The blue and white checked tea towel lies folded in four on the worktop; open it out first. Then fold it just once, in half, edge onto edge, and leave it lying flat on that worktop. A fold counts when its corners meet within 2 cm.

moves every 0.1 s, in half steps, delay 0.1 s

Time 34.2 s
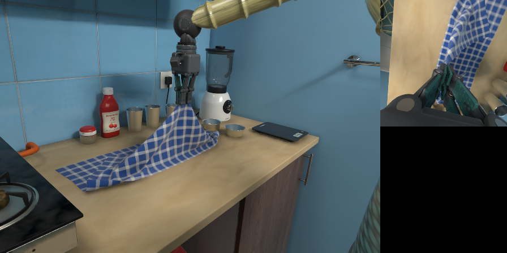C518 R503552462499600501426499568002e613454435

R574528432e564482486
R572540434e558488490
R568550438e548492492
R564560442e538496495
R558568446500500498500e524500499
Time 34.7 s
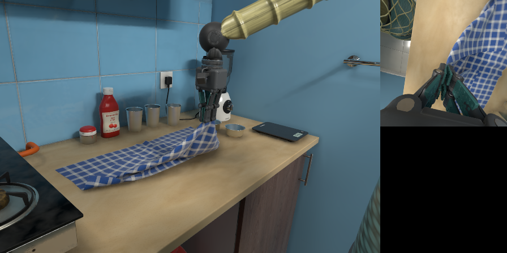C518 R520562446499600500426499568002e626450432

R552576452
R545582459
R541588463
R535592469e474512513
R527592475e464516515
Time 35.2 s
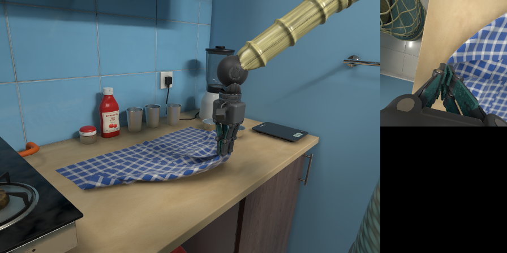C518 R533584434500600500426500567002e627451432

R517576481e462512513
R512552488500500500520e470508509
R506524494
hold
hold
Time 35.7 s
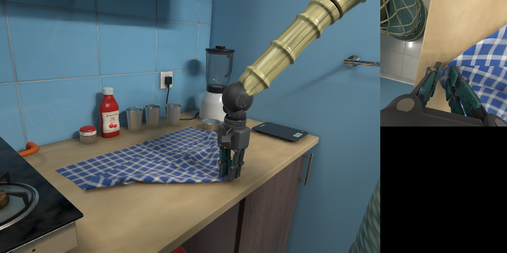C518 R537599431500600500426500568022e619454435

hold
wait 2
R502476498
R502448496500502500500
R500426500500504500500
R492424506500508500500e545484483
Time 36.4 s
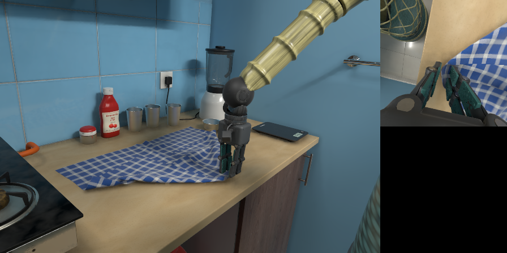C518 R537593431500600500427500568022e623452433

R483450519500520500500
R475480527500532500503
R467500531500536500500
R463506535500538500500
R465508537500538500500
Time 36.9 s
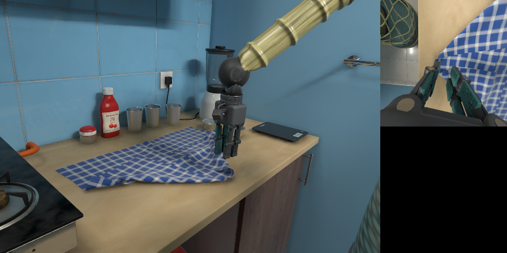C518 R531583437500600500445500584025e622448429

R463508537500536500500
R463508537500536500500e454504502
R463508537500538500503e456506501
R463510537502538500500e454504498
R463508535502536502500e454504496
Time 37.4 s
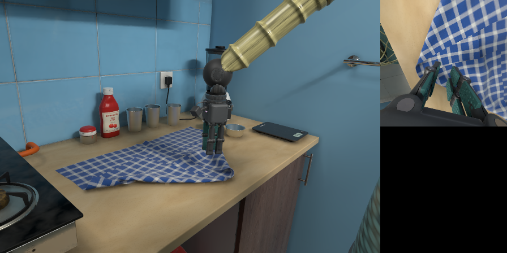C518 R522585447500600499475501597028e612449430

R463508535500536502500e456504497
R465506537500538500500e454508498
R465508537500538500500e454510498
R463508537502536500503e454510498
R463508535502536500500
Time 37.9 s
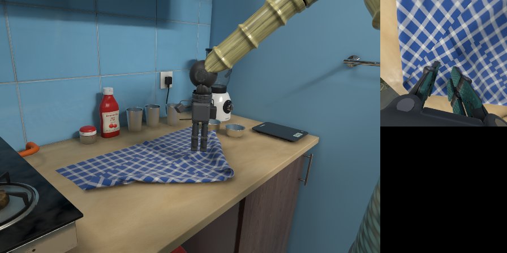C518 R511588458500600499513501599028e596452429

R463508535500536502500
R465508537500536502500
R465508537502538500500
R463508535502538500500
R463508535500536502500
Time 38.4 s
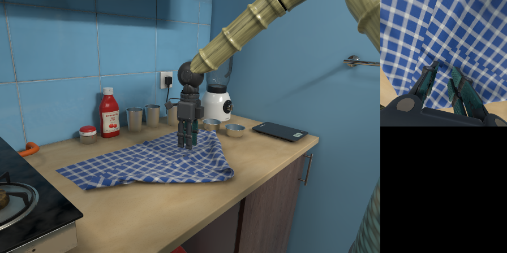C518 R503590467500600500543500590031e586455429

R473506529500528502500
R481504521502518500500
R488500508502510500500
hold
hold
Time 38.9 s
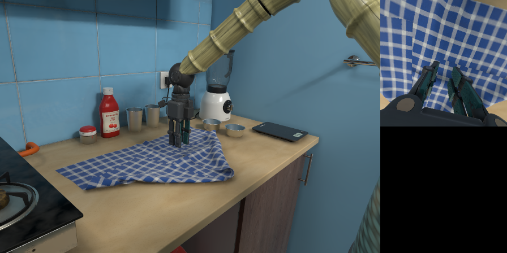C518 R496591474500600500563500578031e578458428

R502500500
hold
hold
R498520502500494500500
R496540504500488500500
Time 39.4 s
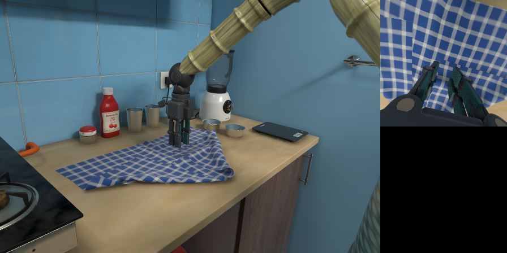C518 R496592474500600500562500578031e578459429

R496546504500490500500
R498536502
R500518498
R500504498
hold
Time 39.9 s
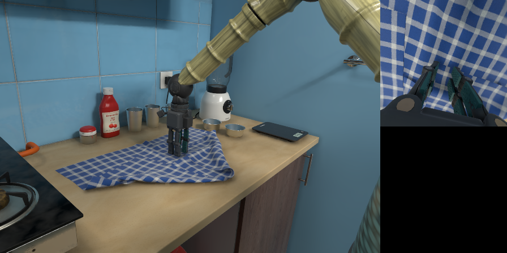C518 R495601474500600500558500582031e575463431

hold
R500500500
R500502500
R500504500
R500504498
R500504498
R500504498
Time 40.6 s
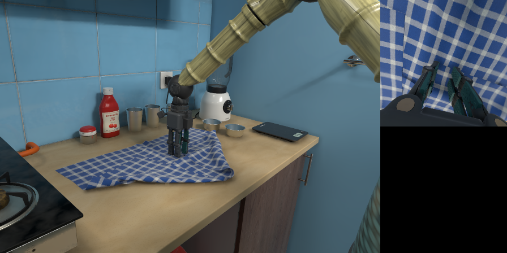C518 R496601474500600500558500582031e575463431

R500504502500500500492
R504504506
R506504508498500500490
R506504508498500500490
R508504510500500500490
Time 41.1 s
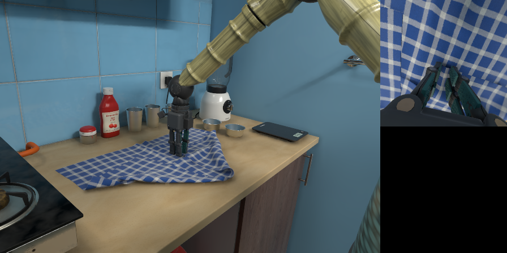C518 R496601475500600500558500582020e575464432

R508506512500500500494
R508504510500500500495
hold
hold
hold
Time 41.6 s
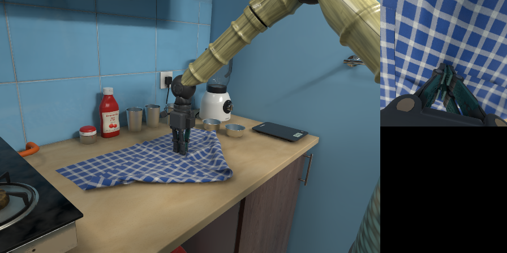C518 R498602478500600500558500582003e577464433

R500496500
R506478500
R512456498
R514442498
R512444498
